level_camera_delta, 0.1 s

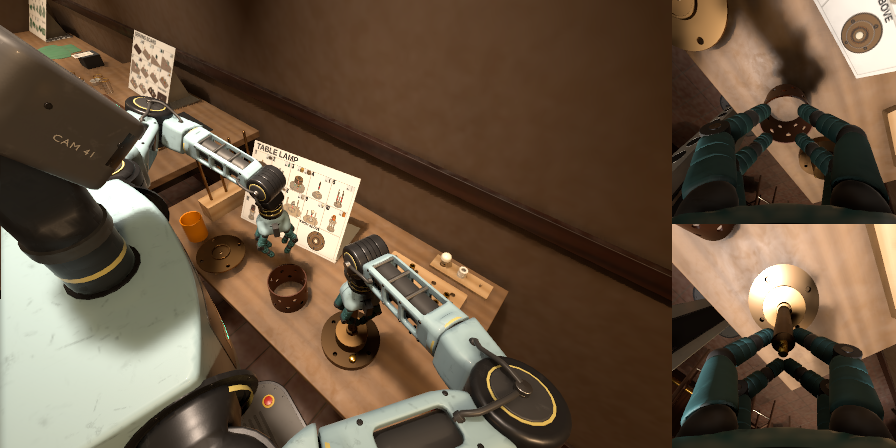R 65 668 344, 0 100 0, 96 0 27, 16, tips 19 -16 131, 19 16 131, -19 5 128, -19 -6 128. L -146 666 545, 0 100 0, 95 0 33, 27, tips 19 22 131, 19 -21 131, -19 -21 131, -19 21 131. Base. Camera 857, 2 72 69, 100 -2 0

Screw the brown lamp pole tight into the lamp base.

R489500500500574500485t500513495i500480492m500490495r500510495 L500500500500500500501t500500500i500500500m500500500r500500500 B500500500
